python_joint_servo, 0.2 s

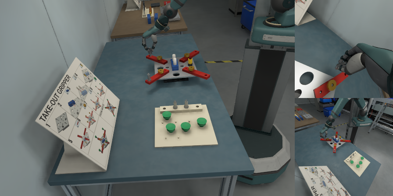R joints 75 43 96 1 0, 236 -618 150, 1 -5 -100, 26 -97 5, 4, tips 15 36 124, 24 54 124, 6 56 125. Torso joints 708. Base. Camera 1235 -88 642, -69 -41 -59, -44 89 -11
arm.servo_j([1.316, 0.747, 1.683, 0.013, -0.007])
arm.gripper.move(0.004)
arm.move_thumb(0.015, 0.036, 0.124)
arm.move_index(0.024, 0.054, 0.124)
arm.move_middle(0.006, 0.056, 0.125)
torso.move(0.708)
base.move(0.000, 0.000, 0.000)

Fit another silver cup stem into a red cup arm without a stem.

arm.servo_j([1.396, 0.795, 1.611, 0.032, -0.012])
arm.gripper.move(0.000)
arm.move_thumb(0.016, 0.051, 0.119)
arm.move_index(0.023, 0.048, 0.123)
arm.move_middle(0.006, 0.046, 0.120)
